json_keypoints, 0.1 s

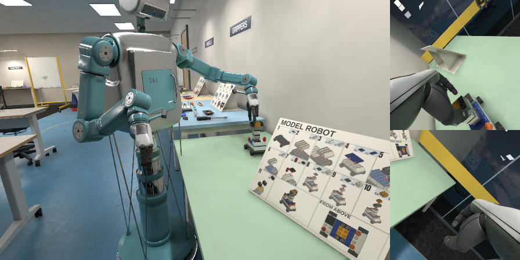R 345 -328 167, 1 0 -100, 71 -70 1, 15, tips 15 26 124, 15 68 125, 7 44 74. L 442 347 183, 0 0 -100, -63 78 0, 26, tips 16 -18 124, 15 -74 125, 6 -44 67. Base. Camera 825 -777 458, -54 80 -27, 84 55 -4
{"right": {"points": [344.3, -327.7, 287.3, 332.6, -316.0, 167.2, 357.3, -340.2, 167.4], "thumb": [14.9, 26.1, 124.2], "index": [15.1, 67.7, 125.1], "middle": [6.7, 43.6, 74.3]}, "left": {"points": [441.2, 346.3, 302.9, 427.0, 364.5, 182.9, 456.1, 328.6, 182.9], "thumb": [15.9, -17.9, 124.1], "index": [15.5, -74.4, 125.5], "middle": [6.5, -43.9, 67.0]}, "base": [0.0, 0.0, 0.000]}

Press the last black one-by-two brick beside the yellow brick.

{"right": {"points": [344.3, -327.7, 287.1, 332.7, -316.1, 167.0, 357.1, -340.0, 167.2], "thumb": [14.8, 25.6, 124.2], "index": [14.8, 67.6, 125.3], "middle": [6.6, 43.7, 74.5]}, "left": {"points": [439.3, 356.8, 316.7, 424.6, 375.2, 196.7, 454.3, 338.5, 196.7], "thumb": [16.0, -17.0, 124.1], "index": [15.5, -75.1, 125.5], "middle": [6.5, -44.0, 72.3]}}
